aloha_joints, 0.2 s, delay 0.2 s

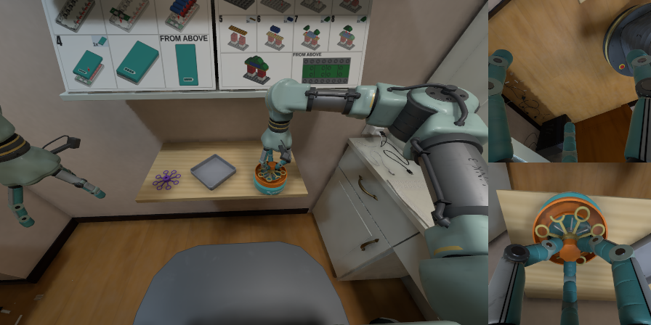R joints 102 28 -100 96 132 -103 35, 512 -123 107, -1 -1 -100, 45 89 -1, 23, tips 0 -18 147, 17 10 146, -18 11 146. L joints 78 79 -58 112 -139 140 -111, 378 452 150, 0 0 -100, 0 -100 0, 142, tips 0 82 147, 71 -41 147, -71 -41 147. Torso joints 275. Base. Head -3 44. Camera 108 -2 514, 71 -4 -70, -5 -100 0
[1.355, 1.372, -1.015, 1.951, -2.426, 2.448, -1.934, 1.00, 0.000, 0.082, 0.147, 0.071, -0.041, 0.147, -0.071, -0.041, 0.147, 1.778, 0.496, -1.739, 1.672, 2.308, -1.801, 0.617, 0.16, 0.000, -0.018, 0.147, 0.017, 0.010, 0.146, -0.018, 0.011, 0.146, 0.275, 0.000, 0.000, 0.000, -0.049, 0.769]

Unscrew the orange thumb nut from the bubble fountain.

[1.353, 1.373, -1.014, 1.952, -2.425, 2.447, -1.934, 1.00, 0.000, 0.082, 0.147, 0.071, -0.041, 0.147, -0.071, -0.041, 0.147, 1.667, 0.501, -1.565, 1.670, 2.310, -1.983, -0.129, 0.06, 0.000, -0.002, 0.139, -0.002, -0.001, 0.135, 0.001, -0.001, 0.135, 0.275, 0.000, 0.000, 0.001, -0.049, 0.769]
